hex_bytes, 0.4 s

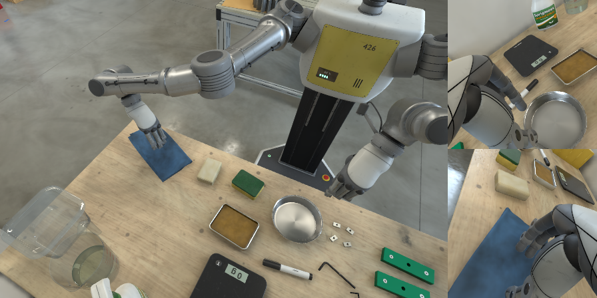R -241 702 572, 0 100 0, 64 0 -77, 49, tips 13 18 134, 25 83 135, 6 84 135, -11 84 132. L 284 565 303, -14 99 10, 63 0 78, 17, tips 15 -28 134, 16 -74 136, 7 -47 80, -11 -43 71. Camera 759, 1 80 60, 100 -1 0

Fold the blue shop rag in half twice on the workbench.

8077E498D7FE80481C870800800800800800800800800800800800800800800800800800800D73800800800800800800800800800800800800
